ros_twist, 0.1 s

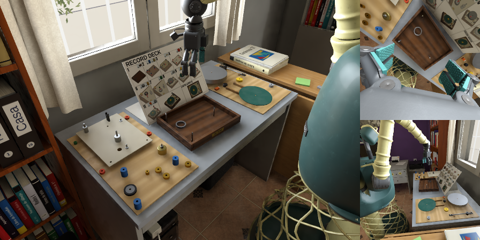R 630 -85 294, -1 -1 -100, 0 -100 1, 112. Base. Camera 383 780 734, 26 -75 -61, -95 -33 -1

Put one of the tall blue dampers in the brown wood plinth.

twist: {linear: {x: 0.010, y: 0.083, z: -0.087}, angular: {x: -0.06, y: 0.07, z: -0.01}}
gripper: {position: 0.112}
cmd_vel: {linear: {x: 0.000, y: 0.000}, angular: {z: 0.00}}
